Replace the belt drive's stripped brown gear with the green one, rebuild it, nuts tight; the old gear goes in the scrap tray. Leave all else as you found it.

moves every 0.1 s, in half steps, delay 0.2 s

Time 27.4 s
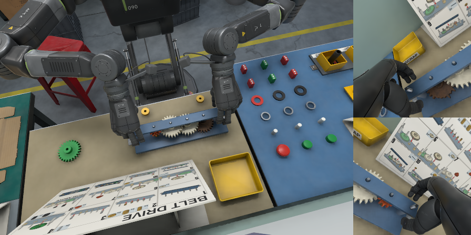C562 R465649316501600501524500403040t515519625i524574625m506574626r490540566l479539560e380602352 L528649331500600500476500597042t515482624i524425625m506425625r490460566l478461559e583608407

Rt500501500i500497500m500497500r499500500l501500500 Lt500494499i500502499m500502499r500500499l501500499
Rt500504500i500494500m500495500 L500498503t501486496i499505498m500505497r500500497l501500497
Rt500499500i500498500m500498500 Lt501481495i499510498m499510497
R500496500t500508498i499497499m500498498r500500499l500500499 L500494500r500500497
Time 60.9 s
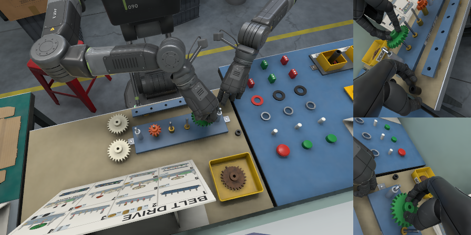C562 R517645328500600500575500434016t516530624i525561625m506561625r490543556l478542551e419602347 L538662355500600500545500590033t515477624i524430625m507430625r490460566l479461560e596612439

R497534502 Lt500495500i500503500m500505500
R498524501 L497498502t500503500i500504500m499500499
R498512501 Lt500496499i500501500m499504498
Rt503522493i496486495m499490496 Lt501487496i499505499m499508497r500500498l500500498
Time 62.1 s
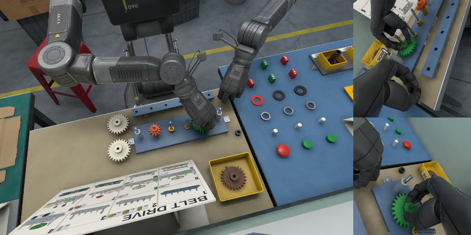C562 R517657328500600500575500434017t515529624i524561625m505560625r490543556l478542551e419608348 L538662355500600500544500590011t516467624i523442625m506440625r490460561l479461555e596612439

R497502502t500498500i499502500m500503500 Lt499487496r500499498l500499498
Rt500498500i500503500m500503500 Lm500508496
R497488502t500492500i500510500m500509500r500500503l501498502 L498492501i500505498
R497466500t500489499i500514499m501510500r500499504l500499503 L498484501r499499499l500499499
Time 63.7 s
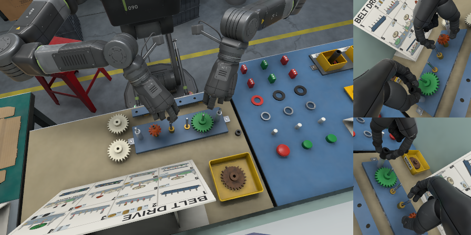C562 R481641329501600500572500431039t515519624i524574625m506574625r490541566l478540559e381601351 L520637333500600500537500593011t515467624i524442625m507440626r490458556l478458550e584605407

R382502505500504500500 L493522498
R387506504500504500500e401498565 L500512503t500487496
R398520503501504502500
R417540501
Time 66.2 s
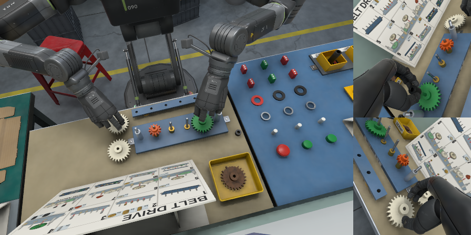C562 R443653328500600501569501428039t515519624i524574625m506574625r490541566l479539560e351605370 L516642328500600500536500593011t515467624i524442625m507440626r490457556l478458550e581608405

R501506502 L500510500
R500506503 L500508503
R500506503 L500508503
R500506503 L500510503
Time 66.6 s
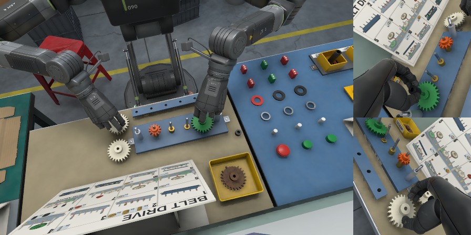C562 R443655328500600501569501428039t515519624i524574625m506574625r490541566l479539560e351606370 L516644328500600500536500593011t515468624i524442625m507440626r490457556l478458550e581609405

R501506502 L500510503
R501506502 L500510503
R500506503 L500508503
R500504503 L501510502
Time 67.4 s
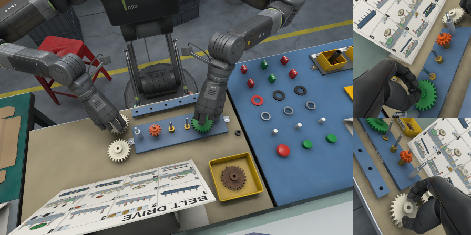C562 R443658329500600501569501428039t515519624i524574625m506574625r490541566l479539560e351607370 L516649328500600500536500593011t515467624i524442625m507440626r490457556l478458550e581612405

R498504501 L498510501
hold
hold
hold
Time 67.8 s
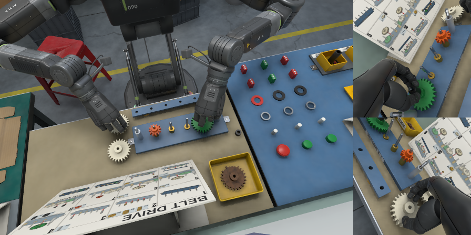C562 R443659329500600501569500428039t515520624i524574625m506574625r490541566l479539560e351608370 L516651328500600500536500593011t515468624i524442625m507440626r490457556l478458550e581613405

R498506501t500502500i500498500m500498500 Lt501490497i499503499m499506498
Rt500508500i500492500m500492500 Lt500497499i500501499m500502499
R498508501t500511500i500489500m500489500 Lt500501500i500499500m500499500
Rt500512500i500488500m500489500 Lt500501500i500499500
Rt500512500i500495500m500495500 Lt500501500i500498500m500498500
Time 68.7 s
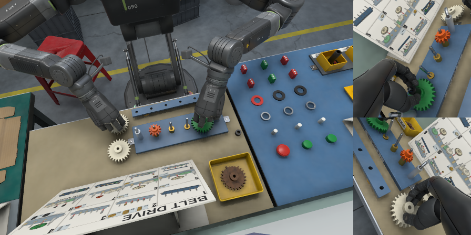C562 R443659328500600501569501428022t515527625i523564626m506563625r490541566l479539560e352607370 L516651328500600500536500593017t515471624i524439625m507437626r490457556l478458550e581612405

R500486500t503526491i498487496m499488495l501500497 L569444482500496500500m500496500r500501507l500501503
R506450501499498498500t502526490i498486495m499488494r500500497l501500497 L597468475500494500500l500500505
R514414502499496498500t502526490i498486495m500488495r500500497l501500497 L606490473500492500500r500501504
R532400503500494500500t502525491r500500497 L601522477500492500500r500500502l501500504
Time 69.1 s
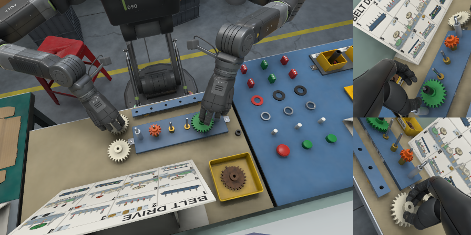C562 R443657328500600501569501428017t515530624i524563626m506561625r490541564l479539558e352606370 L525639325500600500535500594034t515477624i524429626m507428626r490459562l478460555e584606408

R554406501500494500500r500500497l500500498 L588550480499492498500r500500502
R579428497500492500500r500500497l500500498e567468446 L562574485499494498500
R595452495500488500500e581474442 L532580493500496500500
R608470495500488500500r500501497l500501498e596482441 L512566499
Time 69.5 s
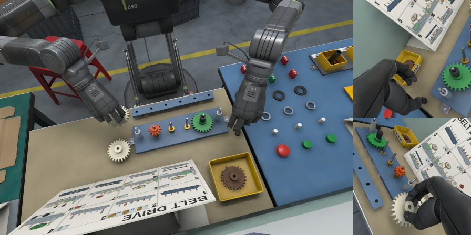C562 R451639328500600501572501430017t515530624i525562625m506561625r490540561l479539555e359600363 L543645320500600500530500595034t515478624i524429626m507428626r490460566l479460559e587610413

R610478495500490500500e601486447 L504540502
R612486497497492500500 L498516504
R610490495497490500500t502524491r500501498l500501499 L498504504
R610490495499488498500
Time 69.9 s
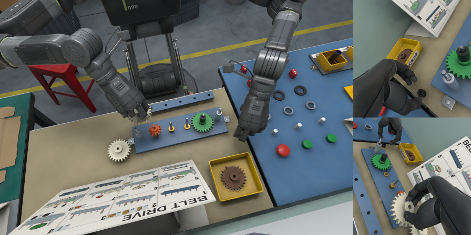C562 R472634326500600502577501436017t515530624i525562625m506561625r490541558l479540552e379596352 L546657320500600500529500596034t515478624i524429626m507428626r490460566l479460559e587614414

R609488496499488498500
R599498497499490498500r499501499l500501499
R583510499
R550524499
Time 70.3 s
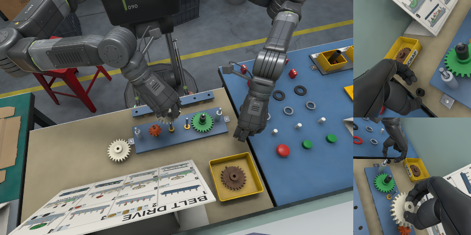C562 R494632325500600501581501442017t515530624i525562625m506561625r490542556l478541551e399595347 L546657320500600500529500596034t515478624i524429626m507428626r490460566l479460559e587614414

R518526501
R499518498
hold
hold
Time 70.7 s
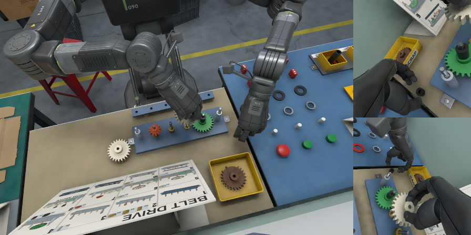C562 R504637325500600501582501443017t515530624i525562625m506561625r490543556l478542551e405598347 L546657320500600500529500596034t515478624i524429626m507428626r490460566l479460559e587614414

hold
hold
hold
R495498504
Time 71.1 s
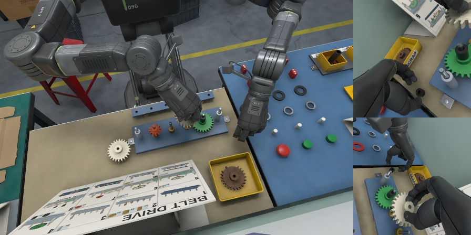C562 R504637325500600501582500443017t515530624i525562625m506561625r490543556l478542551e405598347 L546657320500600500529500596034t515478624i524429626m507428626r490460566l479460559e587614414

L496498501
hold
hold
hold
R497498500 L500508503
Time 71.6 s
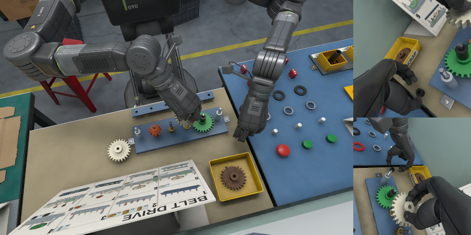C562 R503637325500600501582500443017t515530624i525562625m506561625r490543556l478542551e405598347 L546657320500600500529500596034t515478624i524429626m507428626r490460566l479460559e587614414

R497500500500498500500t503524492i497485495 L501520504
R497506500 L502534503
R498510501 L498538501
R497514502 L496526501
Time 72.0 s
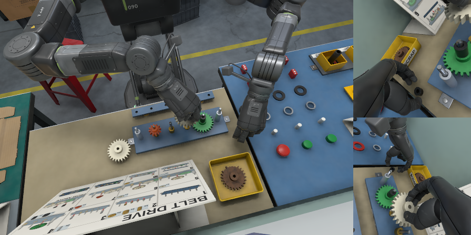C562 R503638325500600501583501444017t515530624i525562625m506561625r490543556l478542551e405598347 L547661320500600500529500596034t515478624i524429626m507428626r490460566l479460559e587616415

R497514502t503523492i497487495m499489495
R496510501t503522493i497488496m499490496 Li500499500
R497504500t503521493
Ri497488496 L500502503
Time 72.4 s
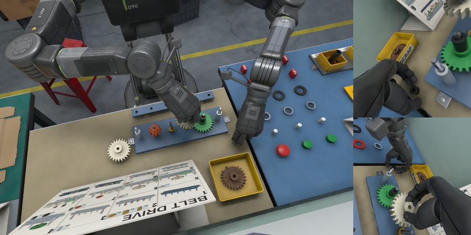C562 R503641325500600501583500444017t515530625i524561625m506561625r490543556l478542551e404600347 L546664320500600500529500596034t515478624i524430626m507429625r490460566l479460559e586617415

Lt501500500i500499500
Rt501520494m500491496 Lm499500500
R497510500 Lt500495500i500506500m500506500
R497534500 L498502501t500489500i500512500m500512500e502494499
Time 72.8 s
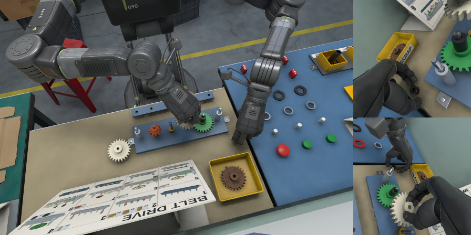C562 R503641325500600501583500444017t516529625i524562626m506560625r490543556l478542551e404600347 L546664320500600500529500596034t515478624i524429625m506429625r490460566l479460559e586617415

R497552500 Lt500488500i500513500m500512500
R497552500 L498502501t500488500i500506500m500506500
R496540498 Lt500494500i500504500m500504500
R497530500 Lt501495498i500503499m500503499
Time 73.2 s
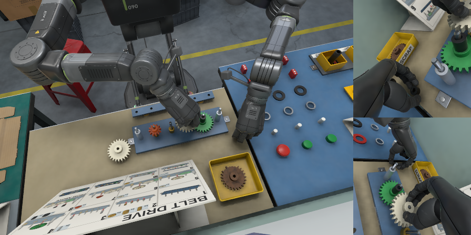C562 R503650325500600501583501444017t516529625i524562626m506560625r490543556l478542551e404605347 L546664320500600500529500596015t515471625i524441626m506440626r490460566l479460559e586616414

R496520501t499520494i498488496m500492496 Lt501487495i499507497m499507496r500500498l500500498
Lt502478492i498510496m499510495r500500497
Lt503476492m499510495l500500497
Lt503477492i498509497r500500497
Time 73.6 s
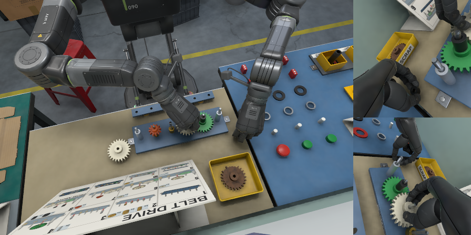C562 R503654325500600501583500444017t516529625i524562626m506560625r490543556l478542551e404607347 L546664320500600500529500596012t515469624i524443625m506442625r490460565l479460558e587616414

Lm500511496r500500497l501499498
R498498501 Lm500511495l501499498
Li498510496r500500497l501499498
hold
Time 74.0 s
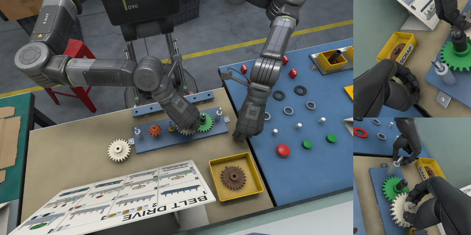C562 R503654325500600501583500444017t515529625i524562626m506560625r490543556l478542551e404607347 L546664320500600500529500596011t515468624i524443625m506442625r490460561l479460555e586616414

Lt502478492r500500497l500500498
hold
Lr499499498l499500498
hold
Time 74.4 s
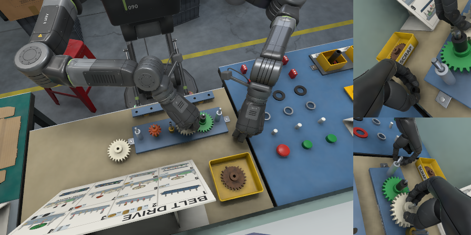C562 R503654325500600501583501444017t515529625i524562625m506561625r490543556l478542551e404607347 L546664320500600500529500596010t515468624i524443625m506442625r491460559l479459553e586616414

hold
Rt501519494 L498500501r500499499l500499499
R497500500t500509497i499494498m500496498 L498492501
R497504500t500499500i500501500m500501500 L498480501t502479493i498509497r500499499
L496456501
Rt500499500i500502500m500502500 L491436502
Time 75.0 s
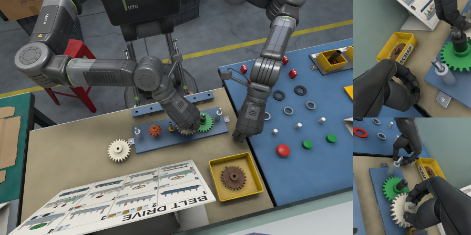C562 R504654325500600501583500444018t515529625i524562625m506561625r490543556l478542551e404607347 L546664320500600500529500596010t514468624i524443625m506442625r490458556l478458551e587616414

Rt500498500i500503500m500502500 L483426501t502481493m500510495r500499499
R497500500t500497500i500504500m500504500 L473426501499502498500
R497486500t500491500i499510500m500509500r500498503l500499501 L460434504500504500500
R497466500t499489500i499513500m500510500r500498506l501498505 L448444508500504500500
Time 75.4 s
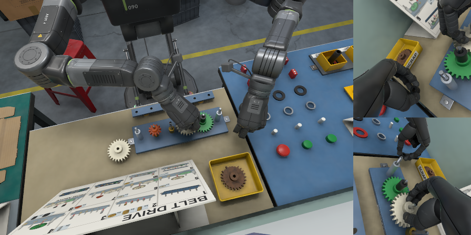C562 R503654325500600501583500444022t515527625i524564625m506563625r490543556l478542551e404607347 L545652320500600500529500596010t514468624i524443625m506442625r490457556l478458551e586611413

R497442502t500493500i500508500r500499504l500498504 L439456509500504500500
R491432502t500499500i500502500r500501505l501498506 L431468513500504500500e485482474
R463434488500504500500i500498500r500500505 L429478510500504500500
R431446473500510500500t500502500l501500504 L426484509500504500500i498508497
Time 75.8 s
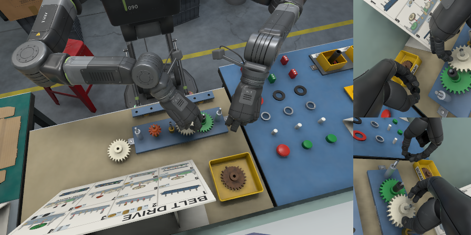C562 R503648324500600501583501444042t515518625i523576625m506573625r490541560l478540554e404604347 L536643321500600500531500595010t514468624i524443625m507442625r490457556l478458551e585609410

R401466461500518500500i500499500r500499503 L425486508500504500500t503481494
R390486459502524499500 L423486512500504500500
R386496462502524499500 L425488511500504500500
R389500465500520500500 L427490511500504500500
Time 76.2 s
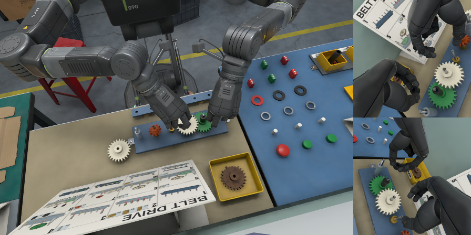C562 R489638319500600501578500437039t515519625i523574625m506574625r490540566l479539559e390599349 L520639323500600500534500594011t514468624i524443625m507442625r490457556l478458551e580606402

R389500465500520503500 L432500510500504500500
R389502462501520502500 L439510509
R392510462500522500500 L462524507e482506484
R397524466500522500500 L485528504
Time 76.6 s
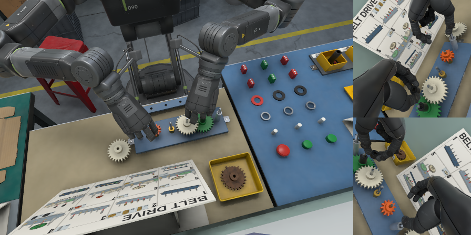C562 R470638312500600501569500427039t515520625i524574625m506574625r490540566l479539559e378599353 L508638324500600499536500593011t514468624i524443625m506442625r490457556l478458551e576606398

R422548475500518500500 L498520501
R454566483500512500500
R479562493
R493542498
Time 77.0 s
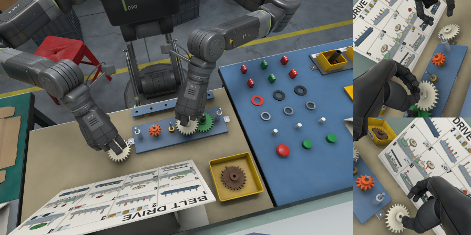C562 R449645305501600501557500418039t515520625i524574625m506574625r490540566l479539559e364604360 L502643325500600499537500593011t514468624i524443625m506442625r490457556l478458551e573608396

R501518502
hold
hold
hold
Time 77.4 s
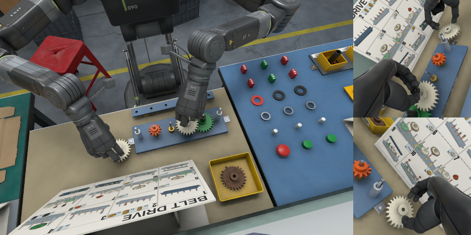C562 R447653304501600501556500417039t515520625i524574625m506574625r490540566l479539559e363606361 L502643325500600500537500593011t514468624i524443625m506442625r490457556l478458551e574608396

hold
hold
R504496502 L502498503
hold
L502498503
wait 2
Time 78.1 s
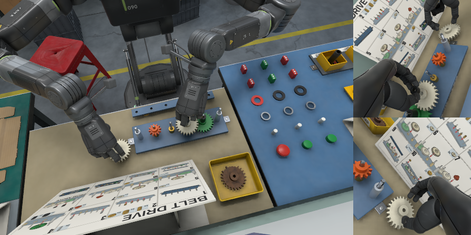C562 R448653304501600501556500417039t515520625i524574625m506574625r490540566l479539559e364606360 L503643325500600500536500593011t514468624i524443625m506442625r490457556l478458551e574608396

hold
R500500503 L501498502
R500502503 L503500500
R498504504 L503502500
R498506504 L504504502
R498506504 L502506503
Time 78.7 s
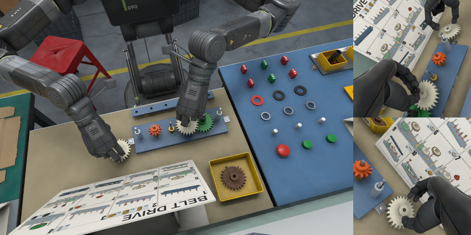C562 R448653304501600501556500417039t515520625i524574625m506574625r490540566l479539559e363606360 L503644325500600500537500593011t514468624i524443625m506442625r490457556l478458551e574608396

R500506503 L501508502
R500506503 L501510502
R500506503 L501510502
R502506503 L500510503
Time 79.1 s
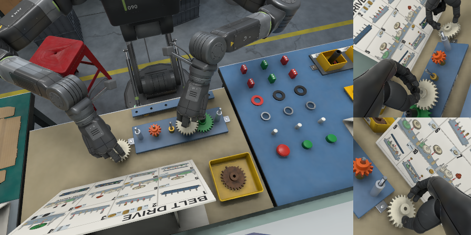C562 R447655304501600501556500417039t515520625i524574625m506574625r490540566l479539559e363607361 L503645325500600500537500593011t514468624i524443625m506442625r490457556l478458551e574609397

R502506503 L500510503
R502508503 L501510502
R500506503 L501508502
R500506503 L501508502
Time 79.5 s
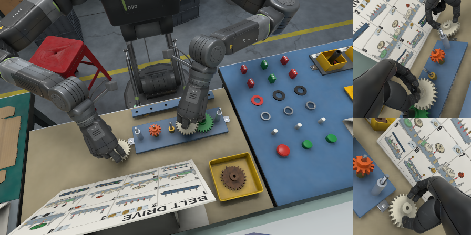C562 R447657304501600501556500417039t515520625i524574625m506574625r490540566l479539559e363608361 L503648325500600500537500593011t515468624i524443625m506442625r490457556l478458551e574610397

R500506503 L501510504
R501508502 L501510504
R500506500 L501508502
R501504502 L501506502
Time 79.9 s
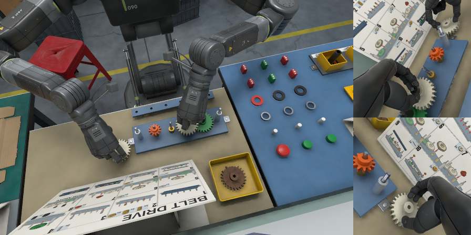C562 R447658305501600501556500417039t515520625i524574625m506574625r490540566l479539559e363608361 L503650325500600499537500593011t515468624i524443625m507442625r490457556l478458551e574611397

hold
hold
R501504502t500506500i500494500m500495500 Lt501490497i499505498m499505498
R500506503t500512500i500489500m500489500 Lt500501500i500501500m500501500
Rt500513500i500488500m500488500 Li500499500m500499500
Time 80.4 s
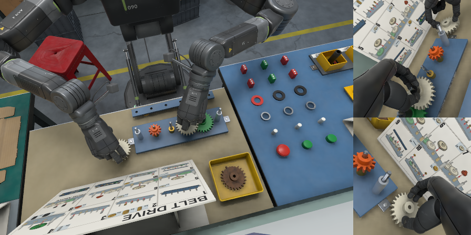C562 R447659304501600501556500417039t515519625i524574625m506574625r490540566l479539559e363609361 L503651325500600499537501593011t515468624i524443625m506442625r490457556l478458551e574612397

Rt501506499i500499500m500499500 Lt500501500i500498500m501498500
Rt501513496i499495498m500497498r500500499l500500499 Lt500502500i500498500m500498500
R501508502t502520493i499491496m500493496r500500497l500500497 L501496502t500503500i500497500m500497500
Rt503527491i498486496m500488495l501500497 L501468502t500508500i500489500m500490501r500502504l501501503
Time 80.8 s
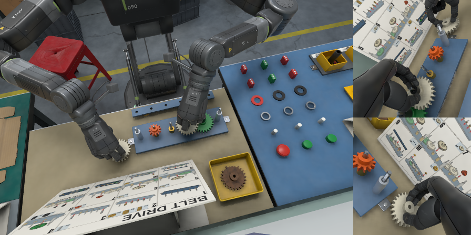C562 R447659305501600501556500417024t515526625i524565626m506565625r490540566l479539559e363609361 L503651325500600499537501593015t514470624i524441625m507440625r490457556l478458551e574612397

R501504502m500490497r500500497 L503440508500498500500t501512500i499485500m500482500r500501503l500501503
R501494502t503524492r500500497l501501498 L518438529500488500500t501511500i500485500m500485500r500502507l501502506
R501480502l500500498 L532462551500478500500i500492500m500492500r500500504l500501504
R503444500498500501500m499491496r500500497l500500498 L539488561500466500500t500503500r500501503l500500503e537486537
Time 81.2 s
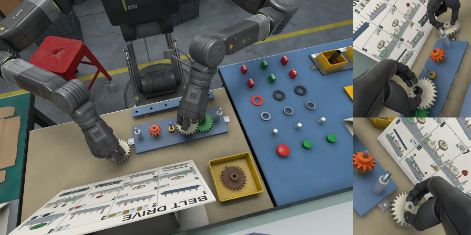C562 R447659304501600501556501417017t515530624i524562625m506562624r490540563l479539556e363609361 L504644326500600499535500593037t515479625i524428626m506427625r490458559l478459553e575608398

R505408504r500501497l500500498e505456494 L538502562500460500500r500500502l500500502
R517386509 L540516568500458500500r500500502
R533392520r500501497l500501498 L544522572500458500500r500500502
R562414528 L543526568502458499500r500500502l501500501
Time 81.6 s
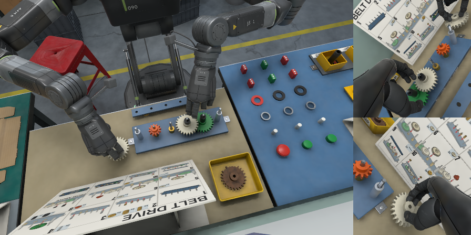C562 R448647304500600500556500417017t515531624i523563625m506562624r490540559l479540554e364602360 L511642337500600499513501599046t515484624i524423626m506422625r490459563l478460558e582607405

R584438536 L538526559502458499500
R600468544r500501499l500501499 L534532557502466499500
R605484547 L534538557502476499500l500501501
R608494548 L524538540
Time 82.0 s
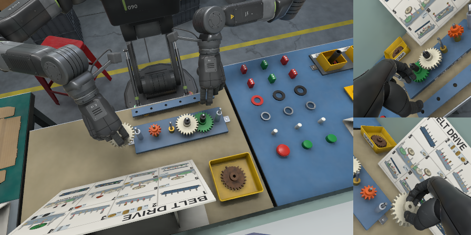C562 R461632310500600501556500417017t515531624i523563625m506562624r490541557l478541552e375596354 L519647350500600499484501599046t515484624i524423626m506422625r490459565l479460559e586610412

R606496545500498500500i498487496r500501499 L509532518
R595506538 L500518503
R579518530 L497506500500500500500
R548528519
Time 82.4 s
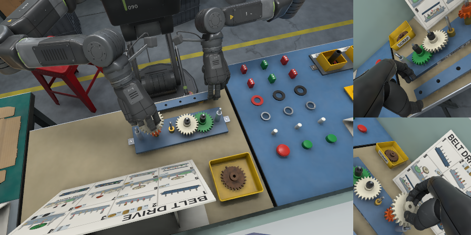C562 R482631319500600501556501417017t515531624i523563625m506562624r490542556l478542551e392594348 L523655356501600500477500597046t515484624i524423626m506422625r490459566l478461560e588613417

R519528508
R498520501
hold
hold
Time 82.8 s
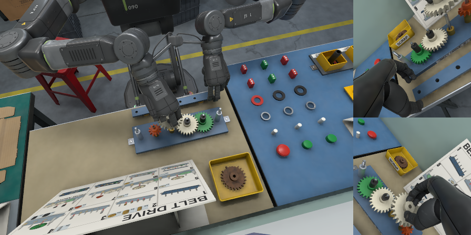C562 R491636322500600501556501417017t515531624i523563625m506562624r490543556l478542551e398597347 L523655356500600500477500597046t515484624i524423626m506422625r490459566l478461560e588613417

hold
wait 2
L497498500
hold
hold
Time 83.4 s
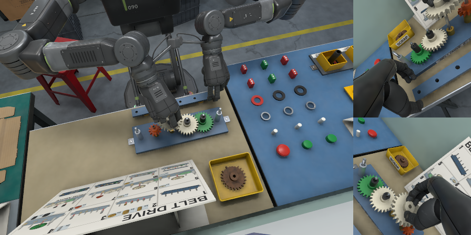C562 R491637322500600501557501418017t515531624i523563625m506562624r490543556l478542551e397597347 L523655356501600500477500597046t515484624i524423626m506422625r490459566l478461560e588613416

hold
R497500502
R495504504500498500500
R497510502
R498512501500498500500
R501516502
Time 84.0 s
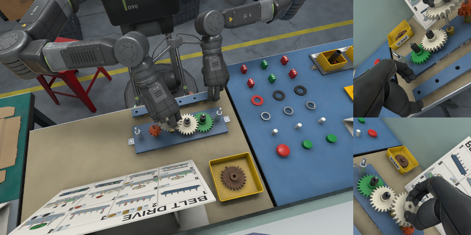C562 R490638322500600501557501418017t515531624i523563625m506562624r490543556l478542551e397597347 L523655356501600500477500597046t515484624i524423626m506422625r490459566l478461560e588613416

R500518503
R498514501
hold
hold
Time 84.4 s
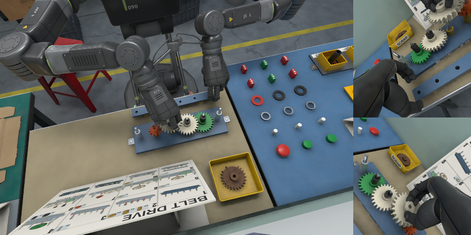C562 R490641322500600501558501418017t515531624i523563625m506562624r490543556l478542551e397599347 L523655356501600500477500597046t515484624i524423626m506422625r490459566l478461560e588613416

hold
R498522501
R497546502
R497552502
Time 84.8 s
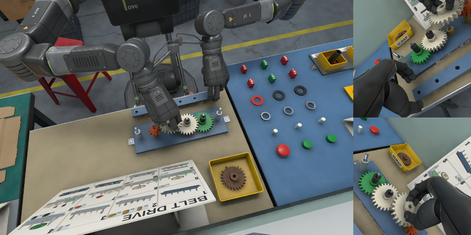C562 R490642322500600501558501418017t515531624i523563625m506562624r490543556l478542551e397600347 L523655356501600500477500597046t515484624i524423626m506422625r490459566l478461560e588613416

R500536503
R500518503 L497496502
Rt502522492i498487495
hold
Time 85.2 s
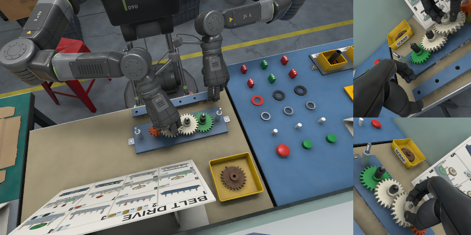C562 R490651322500600501557501418017t515531624i523563625m506562624r490543556l478542551e397604348 L523655356501600500477500597046t515484624i524423626m506422625r490459566l478461560e588613416

hold
R498498501500500500500
hold
hold
